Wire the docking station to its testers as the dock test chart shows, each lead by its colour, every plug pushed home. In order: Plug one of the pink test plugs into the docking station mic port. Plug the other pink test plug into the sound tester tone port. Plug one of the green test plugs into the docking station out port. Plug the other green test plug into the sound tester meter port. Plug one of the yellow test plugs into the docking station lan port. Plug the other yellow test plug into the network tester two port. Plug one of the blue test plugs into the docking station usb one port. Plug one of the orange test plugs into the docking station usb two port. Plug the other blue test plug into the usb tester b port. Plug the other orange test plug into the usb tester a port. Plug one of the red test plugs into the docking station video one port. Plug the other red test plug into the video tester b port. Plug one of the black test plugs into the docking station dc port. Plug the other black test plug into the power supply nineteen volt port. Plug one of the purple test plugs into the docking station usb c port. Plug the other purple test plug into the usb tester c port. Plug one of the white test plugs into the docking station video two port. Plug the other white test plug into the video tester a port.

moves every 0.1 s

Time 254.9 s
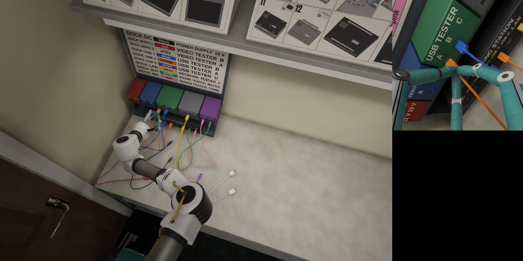C562 R452733393526553581483585450000t500492699i504502700m495501700e495664276

hold
hold
hold
hold
hold
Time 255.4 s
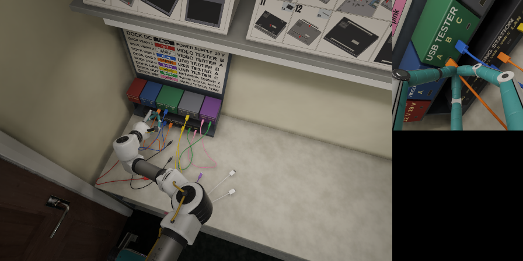C562 R452733392526553581483585450000t500492699i504502700m495501700e495664276

hold
hold
R498500501498500495500
R497502502497499491500
R496503503495499487500
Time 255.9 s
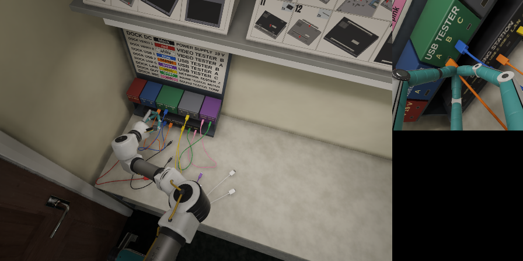C562 R452734393529553580489584447000t500492699i504502700m495501700e493663277

R497503504495500487500
R497502504497500491500
R498502503
R499502503
R500502503500500499500
